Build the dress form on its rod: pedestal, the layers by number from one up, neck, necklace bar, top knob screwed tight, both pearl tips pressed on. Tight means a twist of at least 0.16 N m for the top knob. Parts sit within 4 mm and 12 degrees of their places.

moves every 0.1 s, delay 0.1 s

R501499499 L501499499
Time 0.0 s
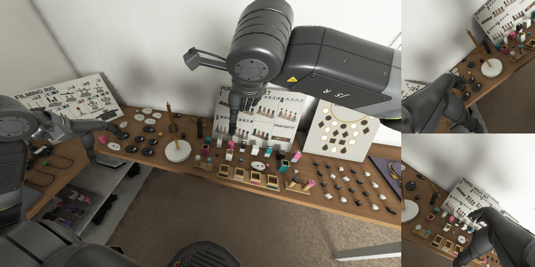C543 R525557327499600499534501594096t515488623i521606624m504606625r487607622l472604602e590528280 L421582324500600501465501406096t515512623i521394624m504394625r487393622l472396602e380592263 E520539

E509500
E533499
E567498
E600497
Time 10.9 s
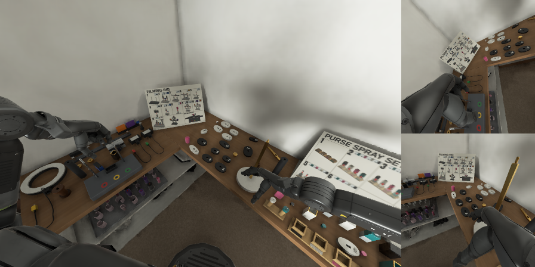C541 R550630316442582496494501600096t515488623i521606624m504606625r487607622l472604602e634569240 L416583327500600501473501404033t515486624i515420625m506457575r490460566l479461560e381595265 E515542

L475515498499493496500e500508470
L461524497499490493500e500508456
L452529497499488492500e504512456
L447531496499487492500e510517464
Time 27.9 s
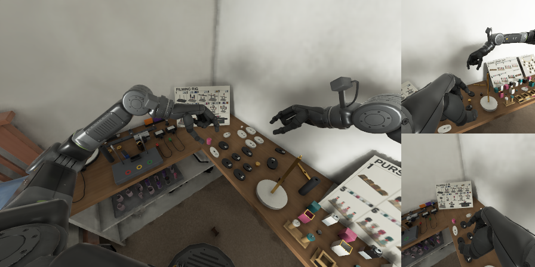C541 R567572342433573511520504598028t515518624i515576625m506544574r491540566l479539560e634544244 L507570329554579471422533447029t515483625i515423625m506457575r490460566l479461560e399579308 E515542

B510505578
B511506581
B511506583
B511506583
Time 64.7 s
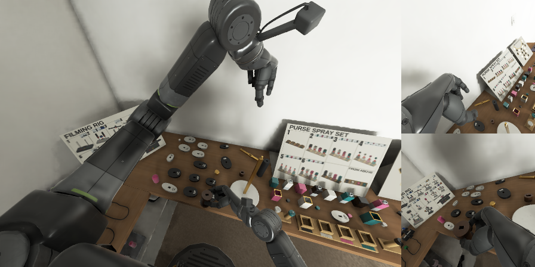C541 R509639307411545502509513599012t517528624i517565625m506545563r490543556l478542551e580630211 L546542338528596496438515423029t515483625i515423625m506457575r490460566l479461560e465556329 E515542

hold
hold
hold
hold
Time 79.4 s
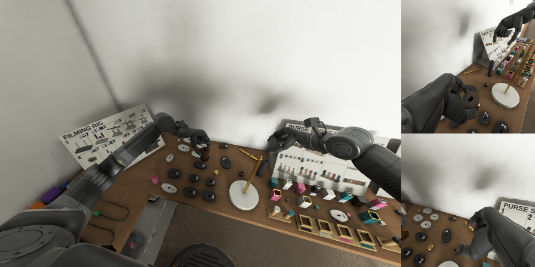C541 R574599344443581513523500597031t515515624i515578626m506544574r490540566l479539559e631575244 L511609349539585464431501427023t515479625i515426625m507455563r490457556l478458551e417600307 E515542

L541459483500496500500
L542458482500496499500
L543458482500496499500
L544458481500496500500
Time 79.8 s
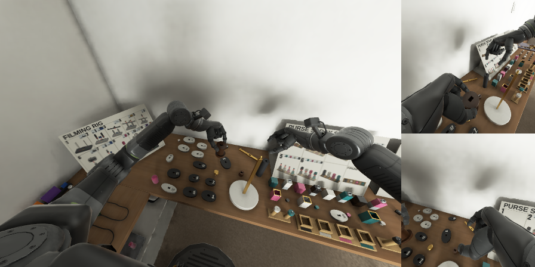C541 R574599344443581513523500597031t515515624i515578626m506544574r490540566l479539559e631575244 L525595343541585467435502424023t515479625i515426625m507455563r490457556l478458551e431595316 E515542

L542459481500495500500
L541458480500495500500
L535463480500496500500
L526470483501497500500
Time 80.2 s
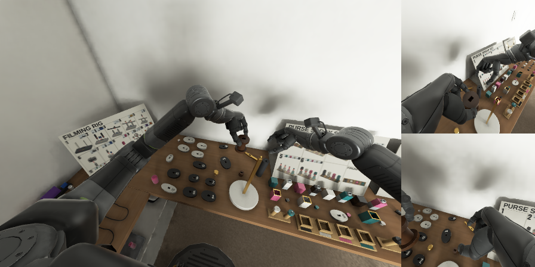C541 R574599344443581513523500597031t515515624i515578626m506544574r490540566l479539559e631575243 L542579336543585469440501420023t515479625i515426625m507455563r490457556l478458551e448586322 E515542

L514482488
L505491494500499499500
R498498499
hold
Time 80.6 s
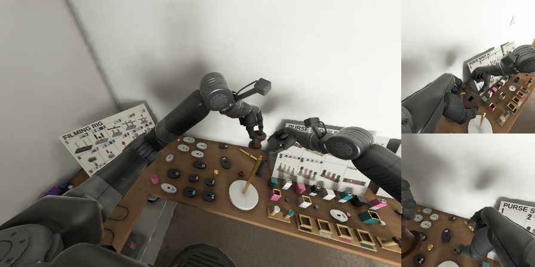C541 R574599344443581513523500597031t515515624i515578626m506544574r490540566l479539559e630575244 L548573332544585470442502419023t515479625i515426625m507455563r490457556l478458551e453584324 E515542

hold
hold
R499499499
hold
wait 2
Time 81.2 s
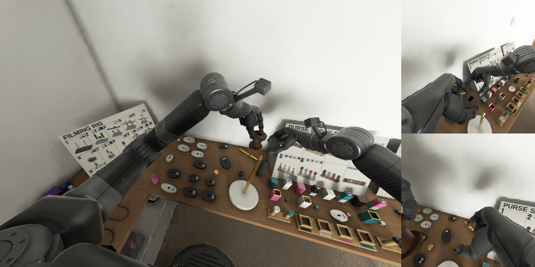C541 R574599344443581513523500597031t515515624i515578626m506544574r490540566l479539559e631575243 L548573332544585470442502419023t515479625i515426625m507455563r490457556l478458551e453584324 E515542

hold
hold
L498498500
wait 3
L501499493
L503500486500499500500e503498501
L505500480500498500500
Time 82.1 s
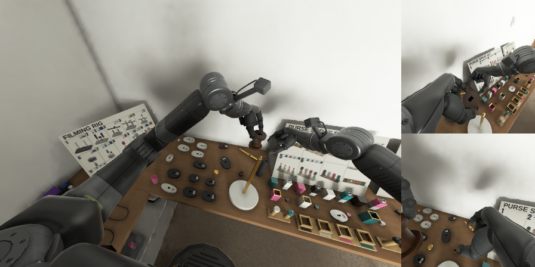C541 R574599343443581513523500597031t515515624i515578626m506544574r490540566l479539559e631575243 L549573330544585470442502418023t515479625i515426625m507455563r490457556l478458551e454583324 E515541

L505500480
L503501483500499500500
L502504488500499500500e499498501
L500507495
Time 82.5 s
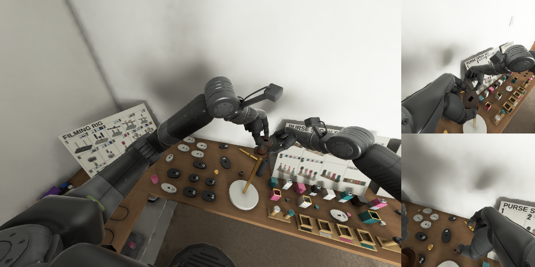C541 R574599344443581513523500597031t515515624i515578626m506544574r490540566l479539559e631575244 L551574324545585471444501417023t515479625i515426625m507455563r490457556l478458551e455583324 E515542

L499508499
L498508500
L499506499
L499503499
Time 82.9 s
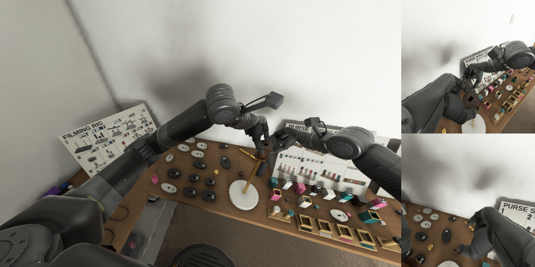C541 R574599344443581513523500597031t515515624i515578626m506544574r490540566l479539559e631575244 L551577323545585472444501417023t515479625i515426625m507455563r490457556l478458551e454585323 E515542

hold
hold
L499499498
hold
L499501498
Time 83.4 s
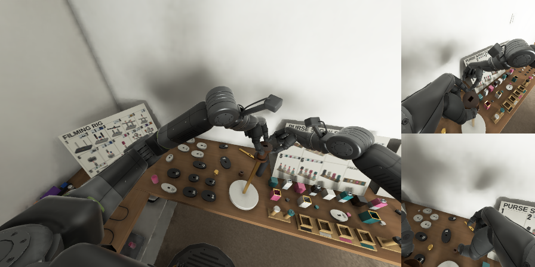C541 R574599344443581513523500597031t515515624i515578626m506544574r490540566l479539559e631575244 L551578323545585472444501417023t515479625i515426625m507455563r490457556l478458551e454585323 E515542

L499502498
L499504498
L499504499
L498504500
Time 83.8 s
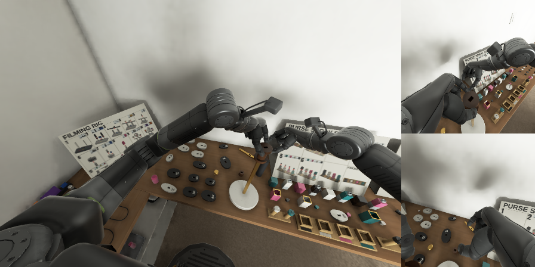C541 R574599344443581513523500597031t515515624i515578626m506544574r490540566l479539559e631575244 L551579323545585472444502417023t515479625i515426625m507455563r490457556l478458551e453586323 E515542

hold
hold
hold
L499514499
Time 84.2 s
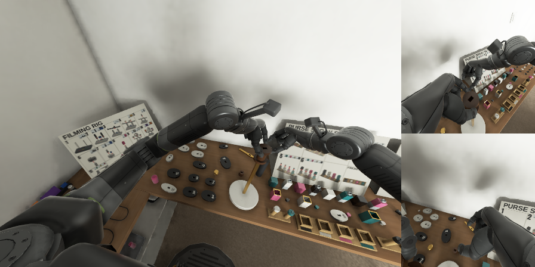C541 R574599344443581513523500597031t515515624i515578626m506544574r490540566l479539559e631575244 L551580323545585472444502417023t515479625i515426625m507455563r490457556l478458551e453586322 E515542

L499530499
L499545500
L500551501
L500557501
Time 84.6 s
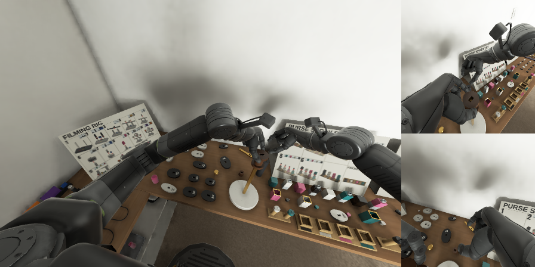C541 R574599344443581513523500597031t515515624i515578626m506544574r490540566l479539559e631575244 L551593323545585471444501417023t515479625i515427625m507455563r490457556l478458551e449596318 E515542

L499558500
L499559500e485525481
L500558500e487522481
L499558500e489521480
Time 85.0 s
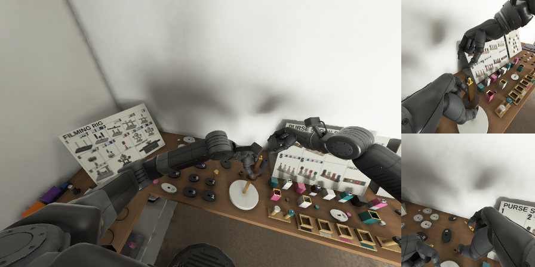C541 R574599344443581513523500597031t515515624i515578626m506544574r490540566l479539559e631575244 L552619323544585471444501417023t515480625i515427625m507455563r490457556l478458551e443606310 E515542

L499557499e491520480
L498554499
L498548498t503476493
L498535498
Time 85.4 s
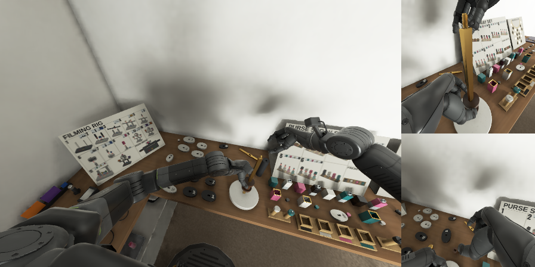C541 R574599344443581513523500597031t515515624i515578626m506544574r490540566l479539559e631575244 L551641323544585471444501417023t515479625i515427625m507455563r490457556l478458551e440613303 E515542

L498523498
L498511498
hold
hold
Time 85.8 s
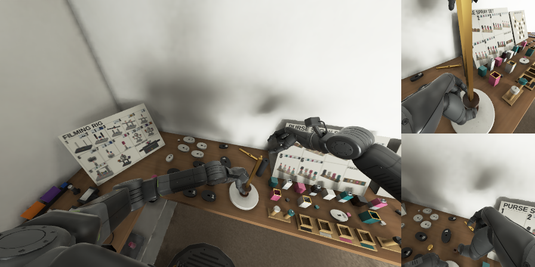C541 R574599344443581513523500597031t515515624i515578626m506544574r490540566l479539559e631575244 L551647323545585472444502417023t515478624i515426625m507455563r490457556l478458551e440615300 E515542

hold
L499499499t501488498i501512498
Lt500501500i500501500
Li500499500
Lt500502500i500499500
Lt500502500i500499500
Lt500503500i500498500
Lt500509500i500492500m500501504r500502504l500502503
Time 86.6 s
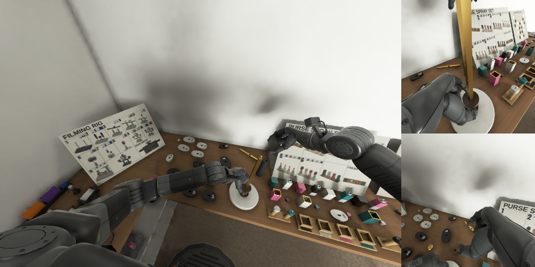C541 R574599344443581513523500597031t515515624i515578626m506544574r490540566l479539559e631575244 L551647323545585471444501417028t515482624i515422625m507455563r490457556l478458551e440615300 E515542

Li500492500m500500506r500501503l500501503
Li500496500m500500506r500502507l501502506
Lm500500506r500500504l501501503
Li500501500m500501505r500500504
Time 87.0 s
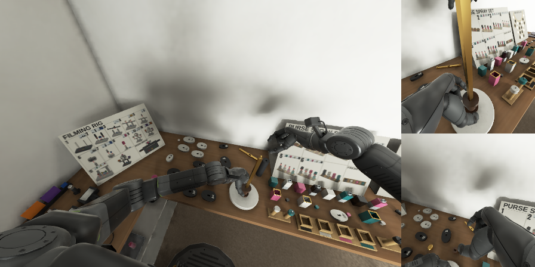C541 R574599344443581513523500597031t515515624i515578626m506544574r490540566l479539559e631575244 L551647323545585471444501417039t515489624i515416625m507456570r490459562l479460556e440615300 E515542

L499499500i500501500r500500502l500500502
L494495503m500500502r500500502
L487487507
L474482512500499500500r500501501l500500502
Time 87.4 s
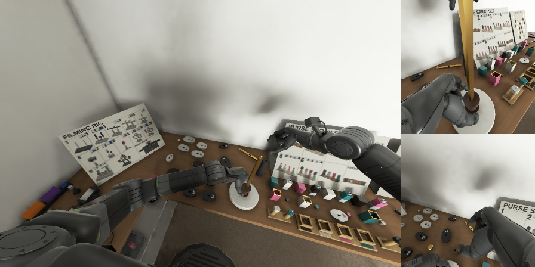C541 R574599344443581513523500597031t515515624i515578626m506544574r490540566l479539559e631575244 L549646324545585472444501417039t515490624i515417625m507457574r490459565l478460558e438614301 E515542

L462483516500497500500r500501501
L451490514500494500500r500501501e457489497
L445498506500491500500e451493487
L445508494500490500500l501500500e451497476
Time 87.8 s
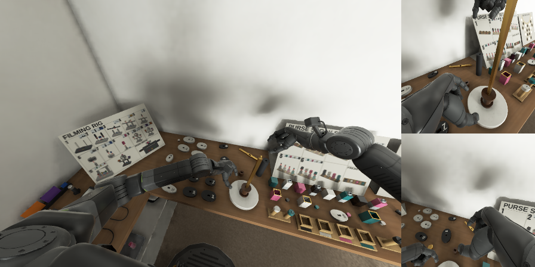C541 R574599344443581513523500597031t515515624i515578626m506544574r490540566l479539559e631575244 L529642329547585476453502412039t515490624i515417625m507456574r490460566l478461559e422610300 E515541

L446515485500489500500
L449518481500489500500
L451520480500489500500
L457518482500491500500
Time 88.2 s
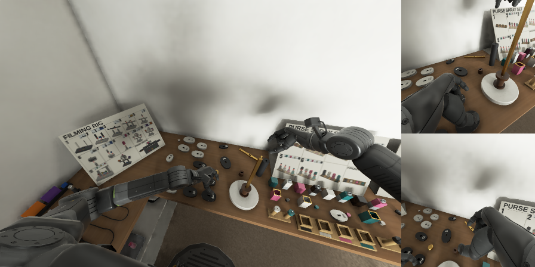C541 R574599344443581513523500597031t515515624i515578626m506544574r490540566l479539559e631575244 L512649323550585483465502406039t515490624i515417625m507456574r490460566l479461559e404610286 E515542

L466513486500493500500
L478508492500495500500
L489503497
hold
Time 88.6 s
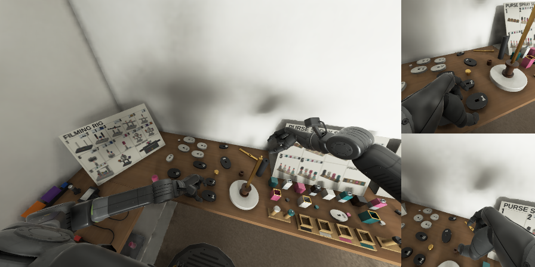C541 R574599344443581513523500597031t515515624i515578626m506544574r490540566l479539559e631575244 L502653319551585487472502404039t515490624i515417625m507456574r490460566l479461559e397609278 E515542

L500499500
hold
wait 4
L501500501
hold
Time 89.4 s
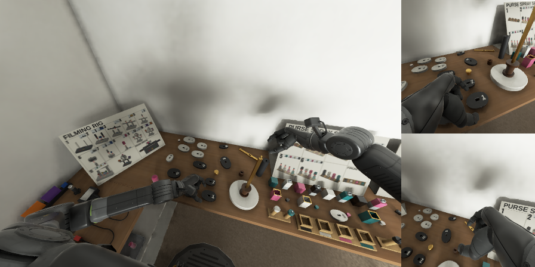C541 R574599344443581513523500597031t515515624i515578626m506544574r490540566l479539559e631575244 L502653320551585487472502404039t515490624i515417625m507456574r490460566l479461559e397609278 E515542

hold
hold
L508506502500501500500
L516513504
L520520504500501500500
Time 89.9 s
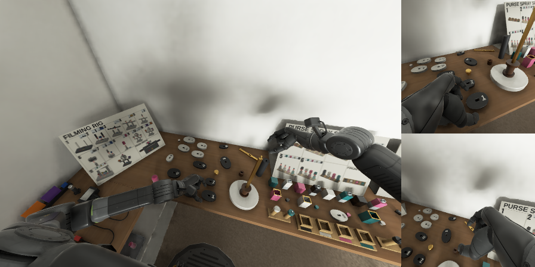C541 R574599344443581513523500597031t515515624i515578626m506544574r490540566l479539559e631575244 L504654320551585486471502404039t515490624i515417625m507456574r490460566l479461559e400611278 E515542

L517523503500501500500
L510521502
L503517501e505504501
L499510500500500500500e501501501
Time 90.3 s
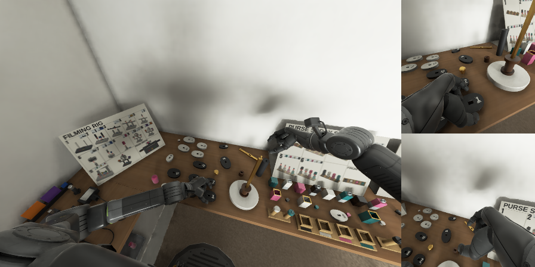C541 R574599344443581513523500597031t515515624i515578626m506544574r490540566l479539559e631575244 L510663321551585486470502405039t515490624i515417625m507456574r490460566l479461559e405615278 E515541

hold
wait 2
Lt499497500i500503500
Lt499495500i500505500
hold
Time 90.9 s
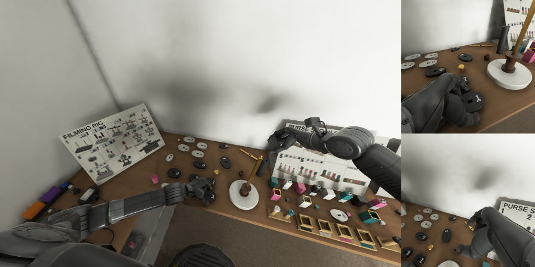C541 R574598344443581513523500597031t515515624i515578626m506544574r490540566l479539559e631575244 L510664322551585485470502405037t516490624i515418625m507456574r490460566l479461559e405615279 E515542

Lt499495500i500505500
Lt499496500i500505500
Lt499496500
Lt499496500i500505500
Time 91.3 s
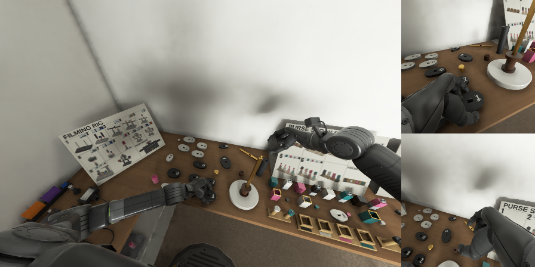C541 R574598344443581513523500597031t515515624i515578626m506544574r490540566l479539559e631575244 L510664322551585485470502405033t516487624i516422626m507456574r490460566l479461559e405615279 E515542

Lt499495500i500505500
L499500499i499500500
L499489500t499493499i500507499m500500499
L500476502500499500500t500486498i501515497m500500497r500500497l500500497
L503459504500497500500t501481496i502522495
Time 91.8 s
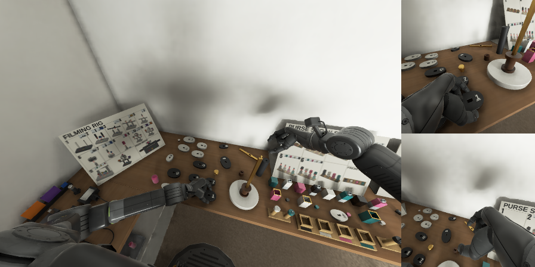C541 R574599344443581513523500597031t515515624i515578626m506544574r490540566l479539559e631575244 L510662321551585485470502405030t515484624i515423626m507456574r490460566l479461559e405614279 E515542

L506450503500496500500m500500497r500500497
L509445505500496500500t502479496i503521495m500500497r500500497l501499498e509495519
L511444507500496500500t501479496m500500497l501499498e514495524
L513445508500496500500m500500497r500500497l501499498e519496527
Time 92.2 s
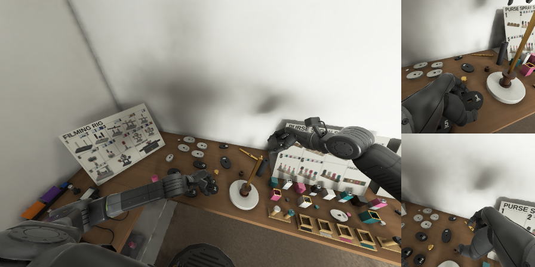C541 R574598344443581513523500597031t515515624i515578626m506544574r490540566l479539559e631575244 L512642324551585488475502403028t516484624i515425625m507456569r490460561l479460556e408613286 E515542

L514447508500496500500m500500497r500500497l500500498
L517448508500496500500
L520449507500496500500m500500497r500499498l500500498
L522450506500497500500
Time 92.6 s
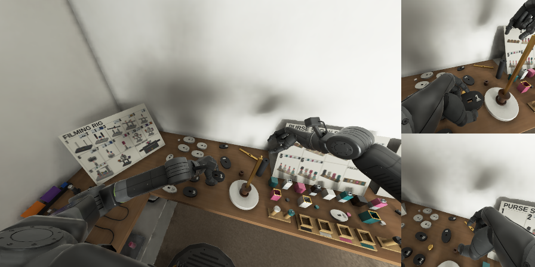C541 R574599344443581513523500597031t515515624i515578626m506544574r490540566l479539559e631575244 L519621327552585492481502402028t515484624i516425625m507456566r490460558l479460553e420612297 E515542

L523450506500497500500e544487533
L526451505500497500500t502479496m500499498r499499499l500499499e547483533
L528452504500496500500e550480530
L529454502500496500500e552478527
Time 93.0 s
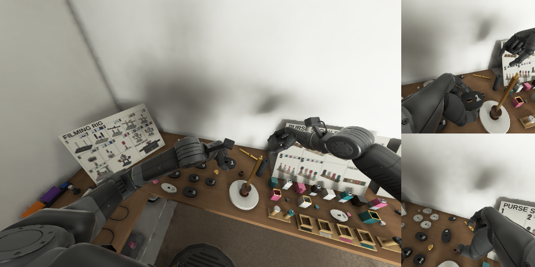C541 R574599344443581513523500597031t515515624i515578626m506544574r490540566l479539559e631575244 L530600329552585494486502401029t515484624i516425625m507455563r490459557l478459552e438606309 E515542

L528456501500497500500r500499499e548475523
L522464499500498500500e534473520
L516473498500498500500e521474517
L507486499e508482511
